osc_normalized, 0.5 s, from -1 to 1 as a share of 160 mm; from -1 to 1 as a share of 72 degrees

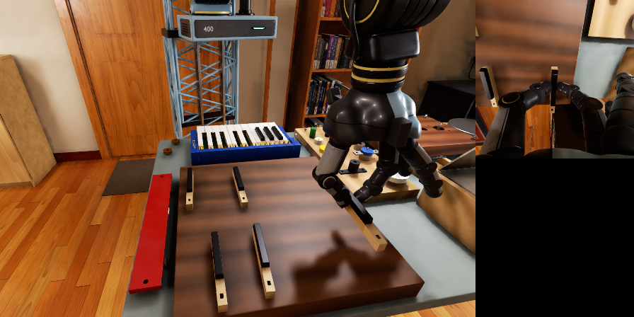R 922 -76 82, 3 9 -100, 26 96 10, 5, tips 0 -17 175, 30 115 165, 0 12 177, -30 115 164. Camera 1136 -387 337, -78 37 -51, 42 91 1

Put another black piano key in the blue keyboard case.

[-0.701, 0.007, 0.013, 0.000, 0.000, 0.000, 1.00, 0.000, 0.000, 0.000, 0.000, -0.081, 0.050, 0.000, 0.000, 0.000, 0.000, -0.076, 0.047]
